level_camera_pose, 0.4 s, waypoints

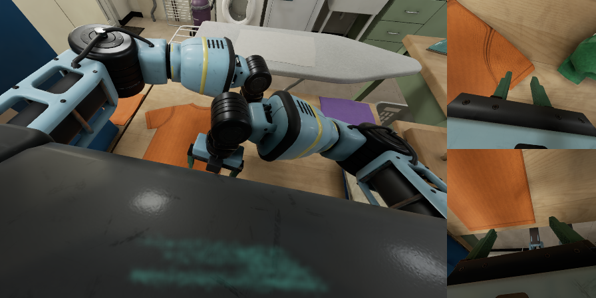R -34 411 142, -22 97 -11, 95 19 -24, 110. L 82 463 342, 0 100 0, 98 0 -21, 40. Base. Head 11 63. Camera 1321, 0 89 46, 100 0 0
R491603286478597489595519476110 L521616335500600500598500479040 B500500500 E500500

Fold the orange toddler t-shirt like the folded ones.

R488616275500600500598500480110 E501500
